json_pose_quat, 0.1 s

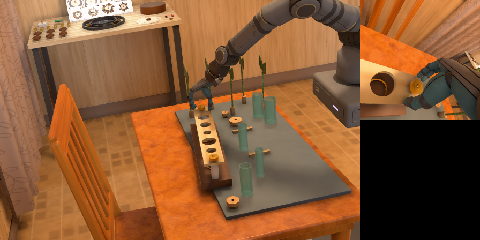R 562 -120 110, 0 0 -100, 83 -56 0, 48, tips 13 9 104, 17 70 105, 4 70 105. Base. Camera 752 1483 845, -6 -90 -43, -99 12 -11
{"arm": {"position": [0.562, -0.120, 0.110], "rotation": [0.001, -0.884, -0.467, 0.000], "gripper": 0.048, "thumb": [0.013, 0.009, 0.104], "index": [0.017, 0.070, 0.105], "middle": [0.004, 0.070, 0.105]}, "base": [0.000, 0.000, 0.000]}

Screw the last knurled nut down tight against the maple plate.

{"arm": {"position": [0.562, -0.120, 0.112], "rotation": [0.001, -0.826, -0.564, 0.001], "thumb": [0.013, 0.010, 0.104], "index": [0.017, 0.071, 0.105]}}
